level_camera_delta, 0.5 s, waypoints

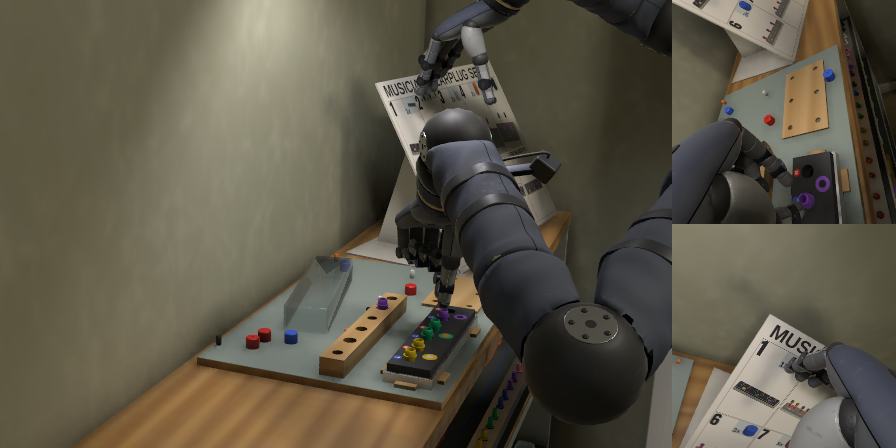R 174 187 1406, 0 100 0, -74 0 68, 96, tips 15 -12 123, 21 106 124, 4 106 125, -13 107 122, -28 104 102. L 134 380 1099, 0 100 0, 7 0 -100, 6, tips 15 -32 124, 16 -62 126, 6 -43 73, -10 -40 66, -22 -39 59. Camera 446, 1 27 96, 100 -3 0

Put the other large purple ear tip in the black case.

R500500500 L453491522500500500503t500502500i499498500m500500501r500500500l500500500
